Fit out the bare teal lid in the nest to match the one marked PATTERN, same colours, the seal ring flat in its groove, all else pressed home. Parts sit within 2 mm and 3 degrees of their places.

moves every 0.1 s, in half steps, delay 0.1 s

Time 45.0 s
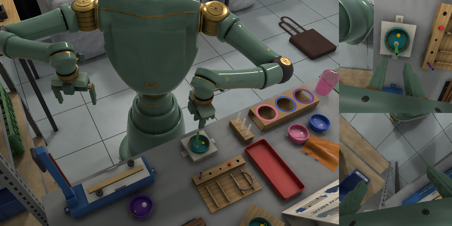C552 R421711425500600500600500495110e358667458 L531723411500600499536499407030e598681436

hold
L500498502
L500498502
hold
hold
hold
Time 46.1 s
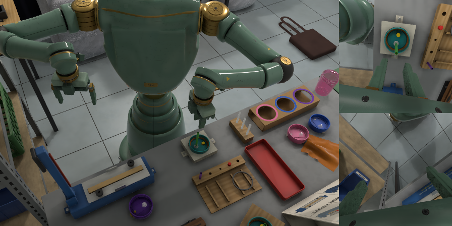C552 R421711425500600500600500495110e358667458 L531723411500600500536500407030e598680436

done
